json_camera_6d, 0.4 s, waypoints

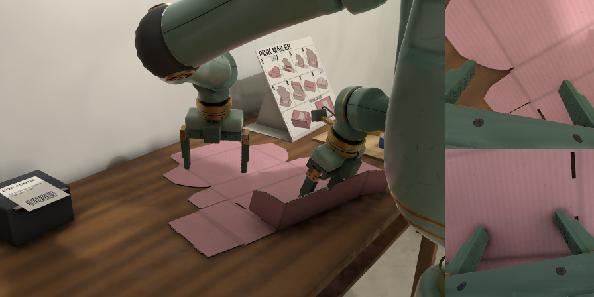R 195 88 953, -24 76 60, 75 -26 61, 89. L -15 33 988, 1 85 52, 99 6 -12, 110. Base. Camera 463, 0 -92 -38
{"right": {"position": [0.195, 0.088, 0.953], "rotation": [-0.622, -0.595, 0.509, 0.747, -0.255, 0.614], "gripper": 0.089}, "left": {"position": [-0.015, 0.033, 0.988], "rotation": [0.134, -0.521, 0.843, 0.991, 0.060, -0.120], "gripper": 0.110}, "base": [0.000, 0.000, 0.000]}

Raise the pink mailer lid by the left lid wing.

{"right": {"position": [0.196, 0.100, 0.956], "rotation": [-0.630, -0.582, 0.515, 0.743, -0.258, 0.618], "gripper": 0.090}, "left": {"position": [-0.035, 0.028, 1.004], "rotation": [-0.145, -0.540, 0.829, 0.989, -0.062, 0.133], "gripper": 0.110}, "base": [0.000, 0.000, 0.000]}
